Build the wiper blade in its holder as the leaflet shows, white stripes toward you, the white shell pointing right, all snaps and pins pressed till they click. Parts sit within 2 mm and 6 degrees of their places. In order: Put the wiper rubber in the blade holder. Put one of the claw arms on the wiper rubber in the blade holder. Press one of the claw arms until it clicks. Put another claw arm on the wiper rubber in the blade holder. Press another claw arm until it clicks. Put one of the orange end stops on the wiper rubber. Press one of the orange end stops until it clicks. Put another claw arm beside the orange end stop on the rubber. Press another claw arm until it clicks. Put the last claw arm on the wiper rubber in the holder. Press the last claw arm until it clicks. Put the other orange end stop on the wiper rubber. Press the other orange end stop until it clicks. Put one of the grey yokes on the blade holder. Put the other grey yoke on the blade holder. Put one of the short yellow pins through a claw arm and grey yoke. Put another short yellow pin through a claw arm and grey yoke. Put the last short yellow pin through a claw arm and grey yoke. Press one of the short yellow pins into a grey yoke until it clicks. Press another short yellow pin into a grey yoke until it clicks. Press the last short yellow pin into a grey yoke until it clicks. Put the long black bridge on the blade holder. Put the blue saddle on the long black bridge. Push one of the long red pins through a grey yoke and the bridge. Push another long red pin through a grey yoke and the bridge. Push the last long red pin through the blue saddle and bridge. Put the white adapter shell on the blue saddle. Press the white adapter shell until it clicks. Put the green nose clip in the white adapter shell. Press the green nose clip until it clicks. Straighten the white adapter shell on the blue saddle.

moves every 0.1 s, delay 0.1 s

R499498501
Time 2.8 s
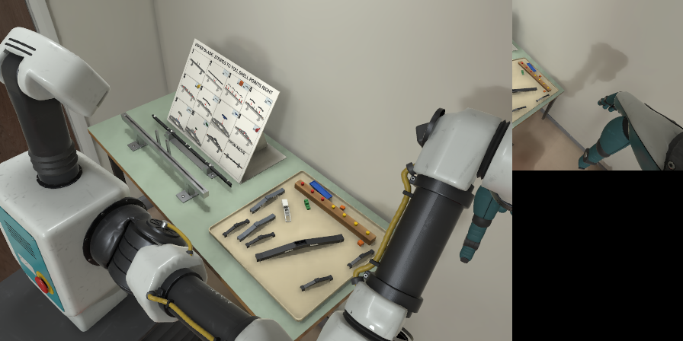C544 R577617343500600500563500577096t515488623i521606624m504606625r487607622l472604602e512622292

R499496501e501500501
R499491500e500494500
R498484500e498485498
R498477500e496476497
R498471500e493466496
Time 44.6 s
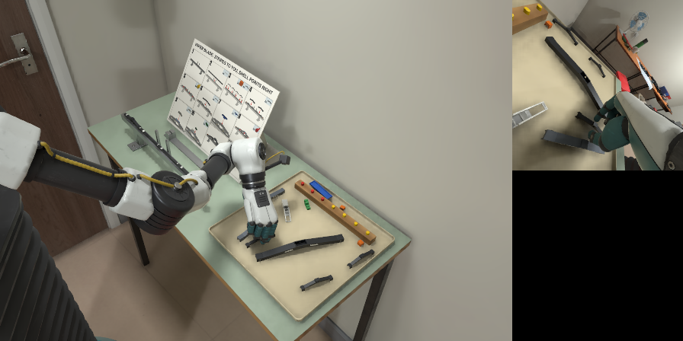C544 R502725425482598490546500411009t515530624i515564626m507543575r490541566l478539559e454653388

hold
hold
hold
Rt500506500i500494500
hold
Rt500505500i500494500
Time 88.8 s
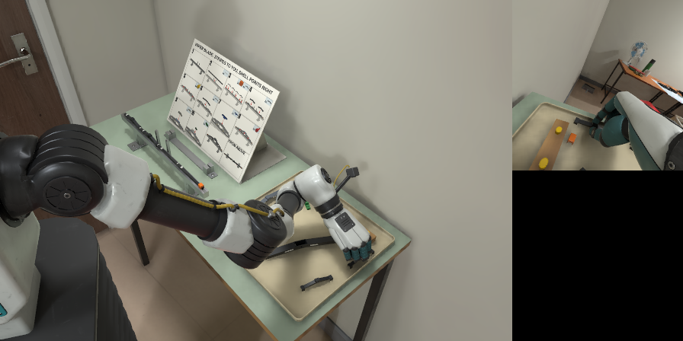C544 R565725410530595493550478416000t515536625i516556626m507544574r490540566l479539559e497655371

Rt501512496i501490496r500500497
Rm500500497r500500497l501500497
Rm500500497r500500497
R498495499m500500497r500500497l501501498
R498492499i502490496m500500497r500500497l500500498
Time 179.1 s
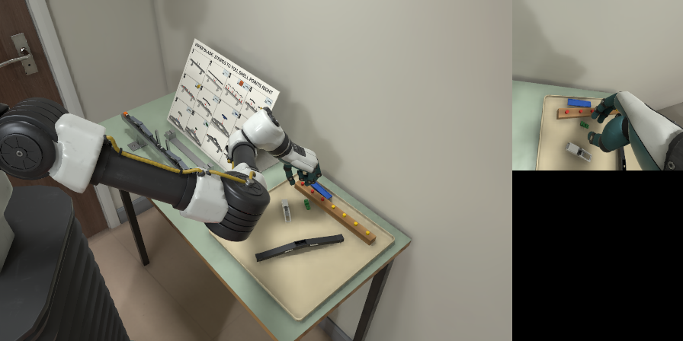C544 R532707456500600500600500507023t514528625i524566625m506565625r490540566l478539560e490641376

R545513482500509499500
R532512486500508500500
R517510492500505500500
R507506496
R500502499499501499500
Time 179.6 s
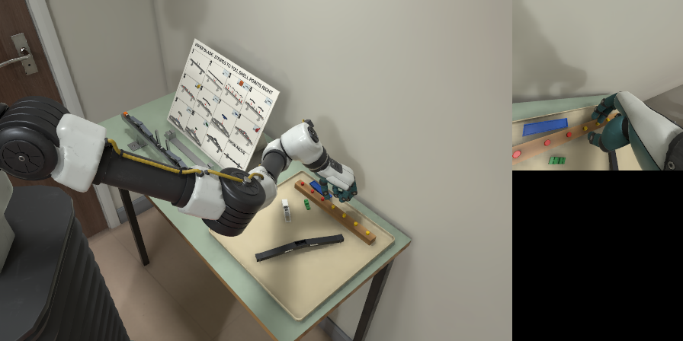C544 R553713449500600500600500492023t514528625i524566625m506565625r490540566l478539560e487645381

hold
R498498500
R499498499
hold
Rt500496501i499506502m500497498
Rt500484502i497519503m499485486
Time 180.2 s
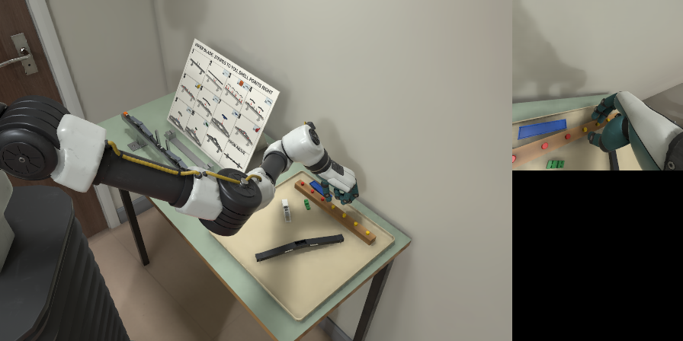C544 R553714448500600499600500491023t514528625i524566625m506565625r490540566l478539560e486646383

Rt500471500i497531500m499477467
Rt501467497i494531496m501483457
Rt501476497i494520496m501494470
Rm501500487
Rm500501495
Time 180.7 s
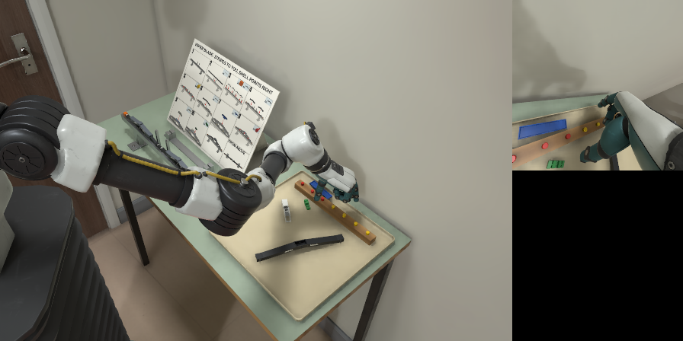C544 R553714449500600499600500491065t515492624i517603624m506542580r490540566l478539560e486646383

Rt500498500m500501496
hold
hold
R498500499t500511502i500495502
R498503499t500517500i500489501
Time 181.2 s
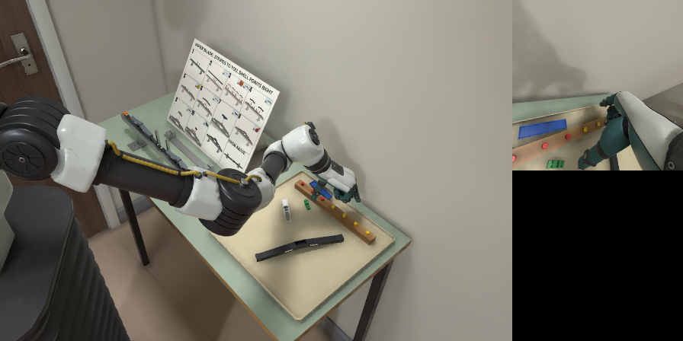C544 R553714448500600499600500491072t515488623i516605624m506544574r490540566l478539560e486646383

R498507500501500500500i500489501
R499510500t500510493i500488495
R499513500t500511487i499488488
R498514500t500510485i500487483
R497514500t501511489i501489488
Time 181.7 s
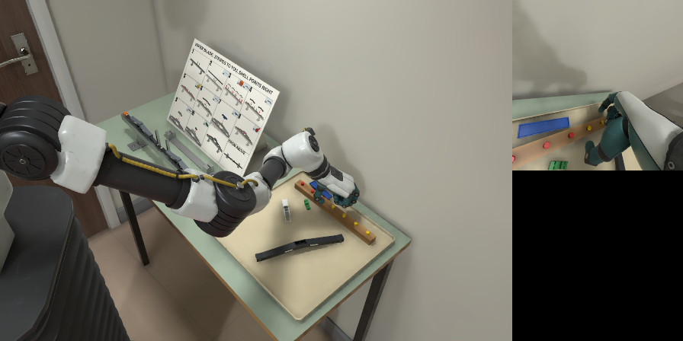C544 R553720448500600500600500491036t516512615i515583617m506544574r490540566l478539560e483650384

R498513499t501512494i501490494
R498511499t501509498i501490499
R499507500t501510500i501489500
R498503500t501506500i501495500
Ri501496500
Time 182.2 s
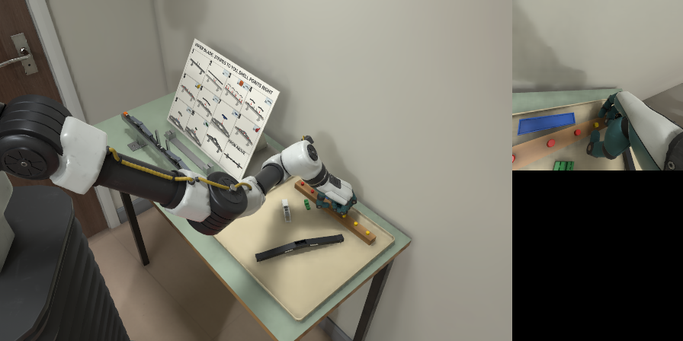C544 R553726449500600500600500492012t517527607i517566608m506543574r490540566l478539560e479654389

Rt499499498i501493497m500500499r500500499l501500499
R499497499t500498500i500498500m500500501r499500500l501500500
Rt500500499i500498499m500500501
Rt501510496i501492496m500500498r500500498l500500498
Rt500502500i500501500m500501500r500500501l500500501
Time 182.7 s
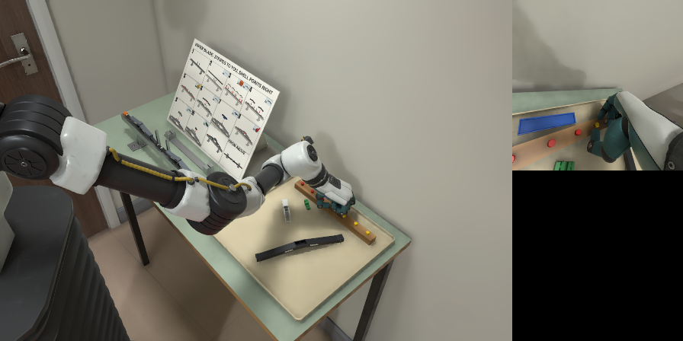C544 R553726449500600500600500491008t517529606i518562607m506543574r490540566l479539559e478654389

R499497499i499504502m500500501r500500501l500500501
Rl500500501
Rt500498501
R498497499
hold
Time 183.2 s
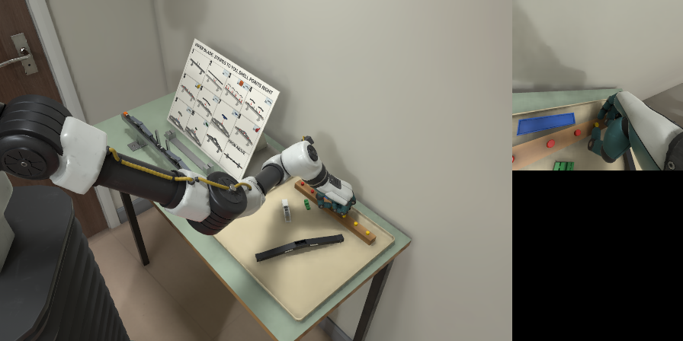C544 R553726449500600500600500491008t517531606i518563608m506543575r490540566l478539560e478654389

hold
R499499500t500505500i501495500
hold
Ri501495500
Ri500495500
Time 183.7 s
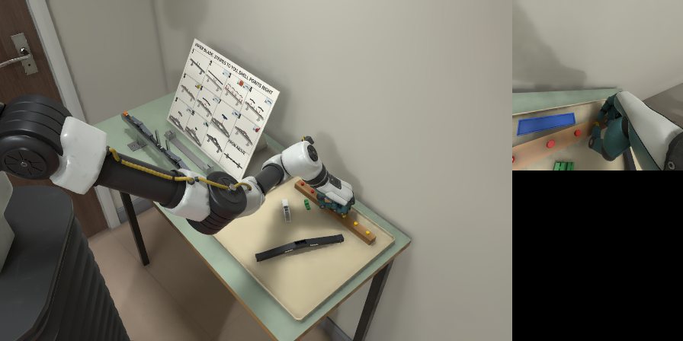C544 R553726449500600500600500491002t517534606i519559608m506543575r490540566l478539560e478654389

Rt500496500i500495500
Rt500496500i500495500
Rt500499500i500499499
Rt501504499i501498498m500500498r500500499l501500499
Rt501506498i501497497m500500497r500500497l501500497
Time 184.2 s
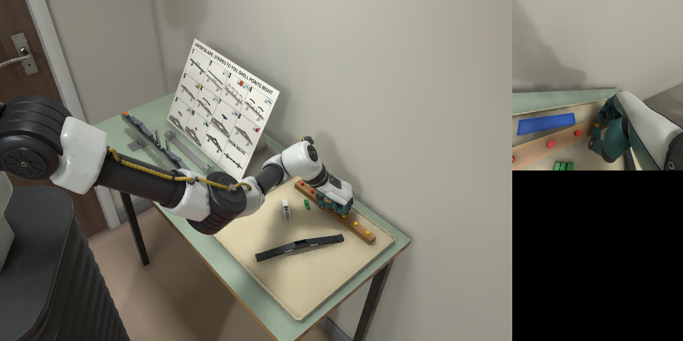C544 R553726449500600500600500491002t517532606i519554608m506543575r490540566l478539560e478654389

Rm500500497
Ri500496498m500500497r500500498l502499499
Rl501499499
hold
Rt500503499l501499500
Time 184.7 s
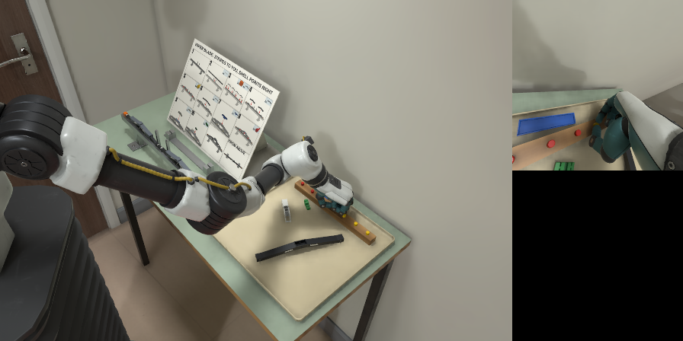C544 R553726449500600500600500491000t518535606i519554607m506543570r490540563l480538557e478654389

hold
hold
hold
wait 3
R498497499
R498495499
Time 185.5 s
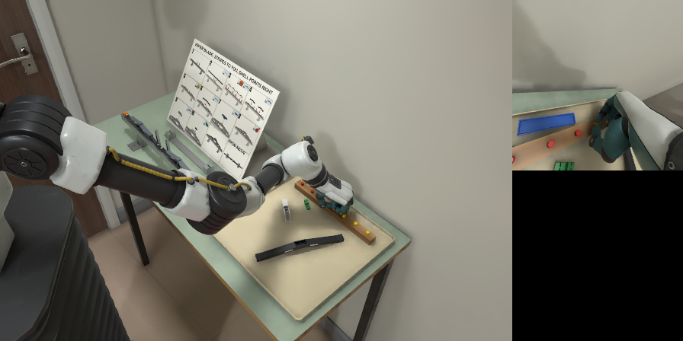C544 R553726449500600500600500491000t518535606i519554608m506543570r490540563l480538557e478654389

R499489499
R499483500500499500500
R497476500498497498500
R494472500496494495500
R487470500494489492500
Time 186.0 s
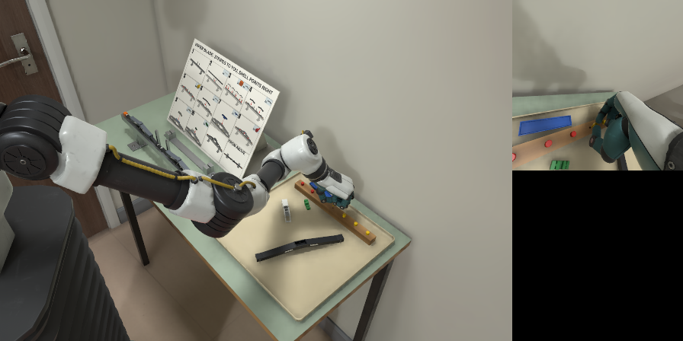C544 R553720449502600499600498494000t518535606i519554607m506543570r490540563l480538557e482651385

R479470500491484488500
R469471501488480485500
R462473501487478484500
R455476501486476482500
R450478501485474481500
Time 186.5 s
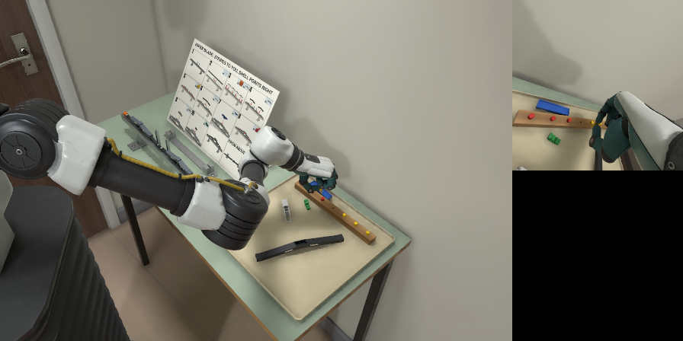C544 R541706449527595486594477525000t518535606i519554607m506543570r490540563l480538557e488643373

R446483501484474481500
R445485501485475481500
R443489501485475481500
R443492501485474480500
R442495502484474480500
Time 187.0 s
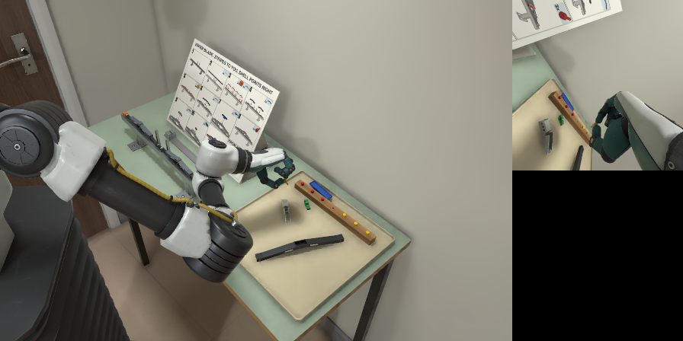C544 R517698449562577484563463568000t518535606i519554607m506543570r490540563l480538557e481652362

R441497502484474480500
R442499502485474481500
R442502502485474481500
R442505502485473480500
R443507503484473480500
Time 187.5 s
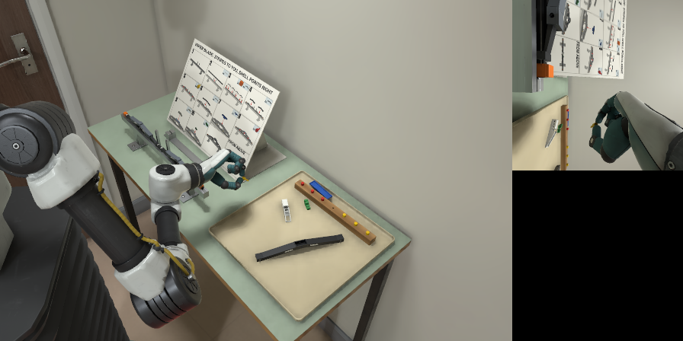C544 R493696450585552498521469593000t518535606i519554607m506543570r490540563l480538557e459669350

R445509504484473480500
R446510505485474481500
R448513506485474481500
R450515507484473481500
R454516508484473481500
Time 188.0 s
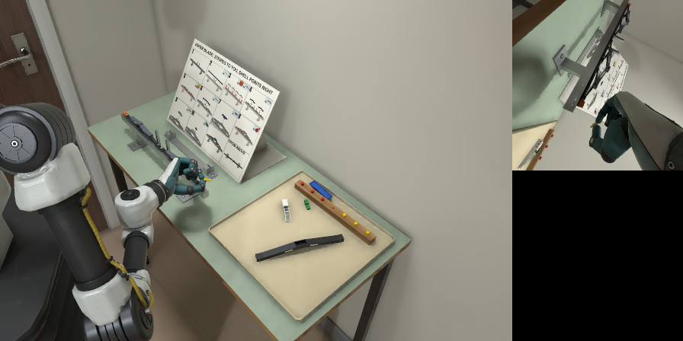C544 R464700453593522531469498595000t518535606i519554607m506543570r490540563l480538557e440673340

R459517511484473481500
R469517514486476483500
R479515517488480486500
R490510516493487491500
R497506512496492495500
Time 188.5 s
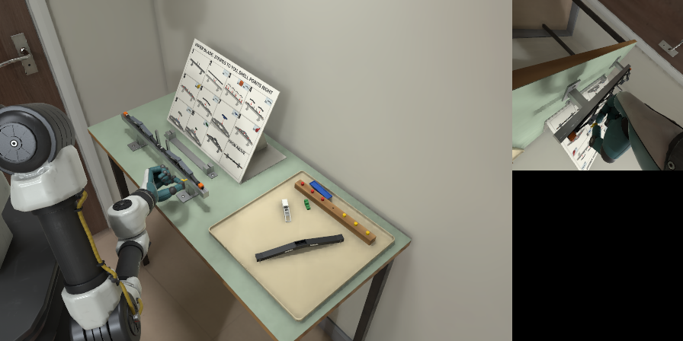C544 R449706459579508560440531574000t518535606i519554607m506543570r490540563l480538557e436674338

R500502507
hold
hold
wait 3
R499500502
R499501503
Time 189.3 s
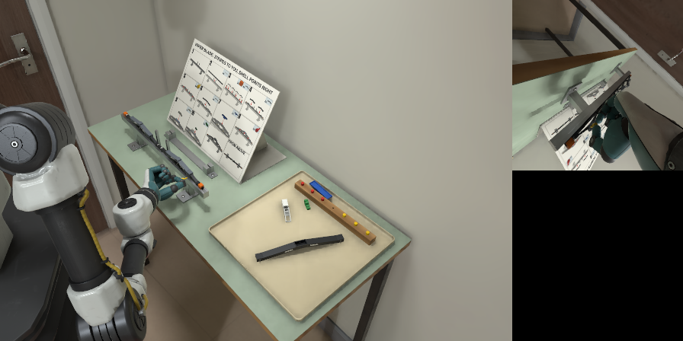C544 R449708462577507564438534571000t518535606i519554607m506543570r490540563l480538557e437674340

hold
hold
hold
R498499502501500498500
R498499503502500496500
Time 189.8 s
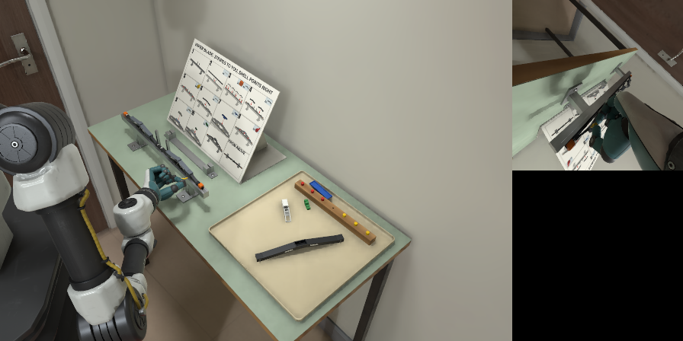C544 R449708462577507564438534571000t518535606i519554607m506543570r490540563l480538557e437675341

R498500504503499496500
R498500504503499497500
R499499504
R500498503
hold
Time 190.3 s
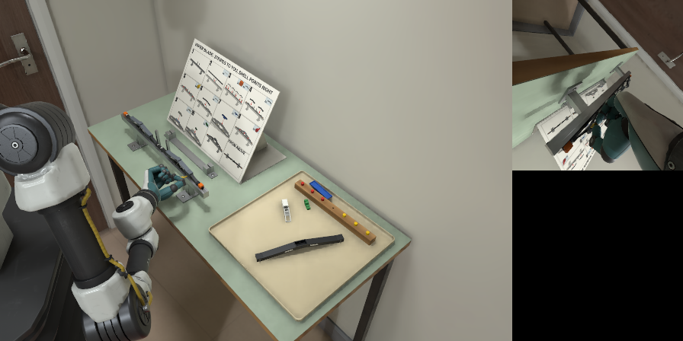C544 R448708464576501565439534572000t518535606i519554607m506543570r490540563l480538557e439675342

R499499502
hold
R499499501
hold
R499499500500500499500
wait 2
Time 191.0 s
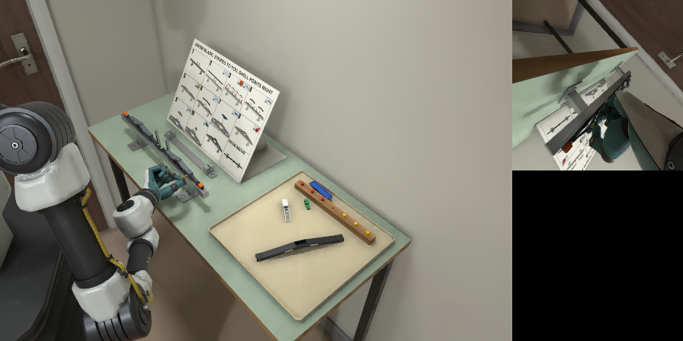C544 R449708464576501565439534572000t518535606i519554607m506543570r490540563l480538557e439675343

hold
hold
R499498501501500499500
hold
hold
hold
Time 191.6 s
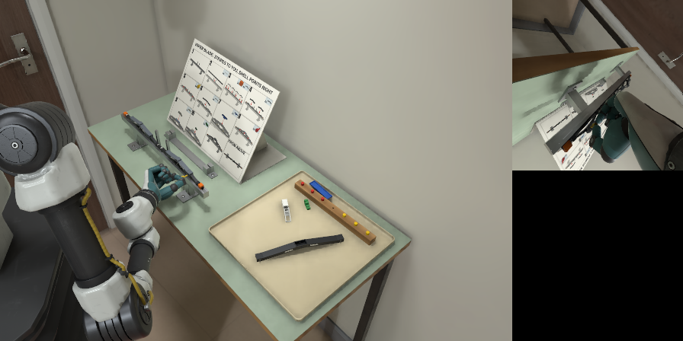C544 R449708464576499565440534572000t518535606i519554607m506543570r490540563l480538557e439675343

R500498502499500501500
R500498503498500502500
R500498504498500502500
hold
R499498503
R500498503
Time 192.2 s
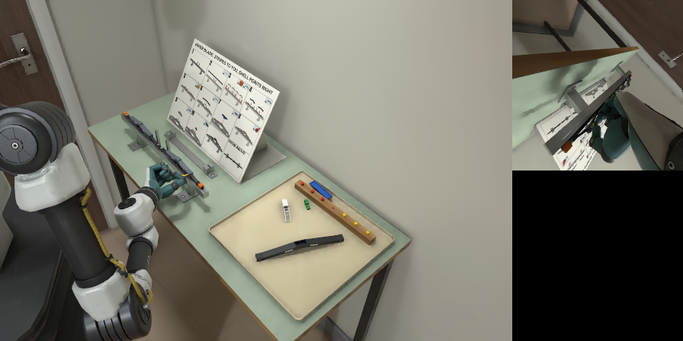C544 R449707465576502565439534571000t518535606i519554607m506543570r490540563l480538557e439675343

R501498503499500501500
R502499504498500502500
R502498504497500503500
R502498504497500504500
R503498504497500503500
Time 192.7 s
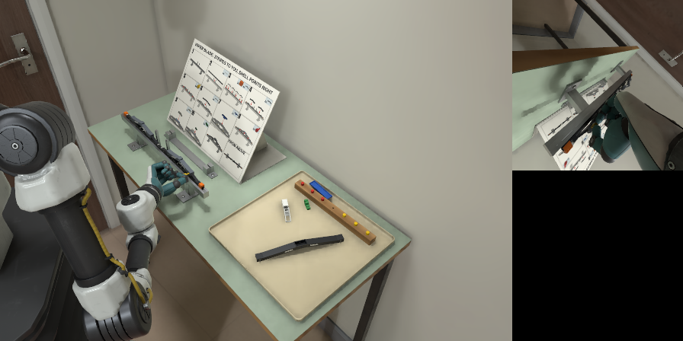C544 R450707466576505565438534570000t518535606i519554607m506543570r490540563l480538557e438676344

R503498504497500503500
hold
R499499502
hold
hold
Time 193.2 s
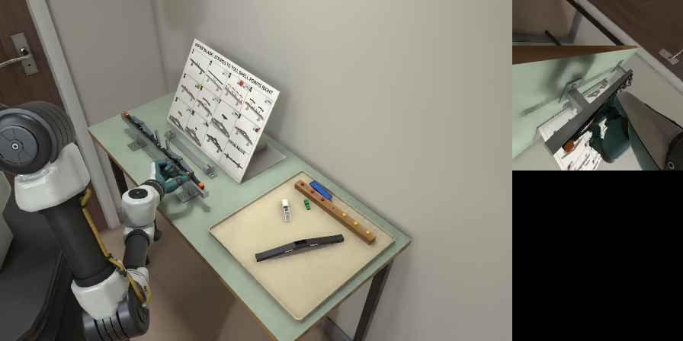C544 R451707467576511564436534569000t518535606i519554607m506543570r490540563l480538557e437676344

hold
R499499502t500502499i500498499
R500499502t501500500i500499500
Rt500498500i500502500
Rt500495500i500505500
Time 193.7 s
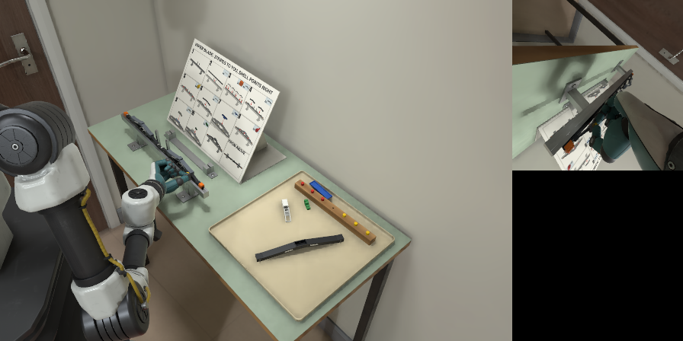C544 R452707467576511564436534569000t518535606i519554608m506543570r490540563l480538557e437676345

R496499498t500494501i499508500m500500501r500500501l500500501
R492497493499501500500t500497500i499507500m500500502r500500502
R490493483499504501500t499501500m500500502
R493489477500508502500m500500502r500500502l500501501
R503487474502516505500t500502500m500500502
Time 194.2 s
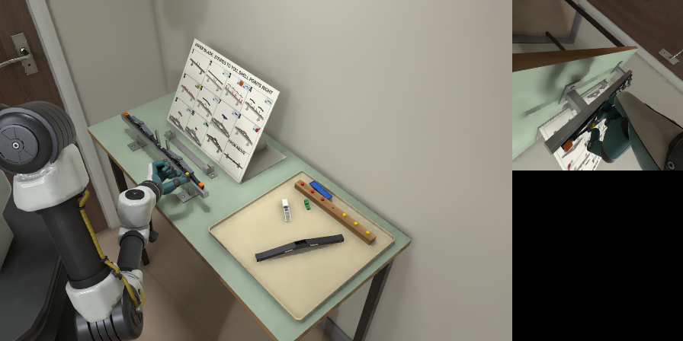C544 R450707464577512563437534570008t518530606i518562607m506543572r490540565l479538558e434676342

R515486476504524508500m500500502r500501501
R525487481507529510500l500501501
R532488486510531511500
R538490488512532511500
R542490489513533511500
